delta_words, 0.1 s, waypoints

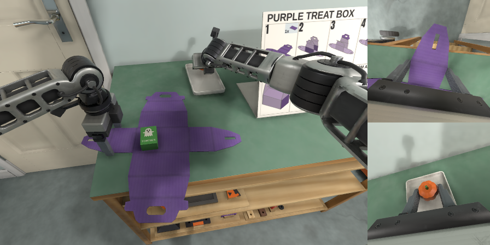R 80 384 655, -7 65 76, 100 0 10, 45. L -203 411 312, 0 100 0, -2 0 100, 89. Base. Head -10 48. Camera 423, 0 74 67, 100 0 0

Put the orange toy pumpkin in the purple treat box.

R left 6 up 22 near 5 tipnear 1 close 13 L up 1 cw 1 close 9 B500500500 E501499
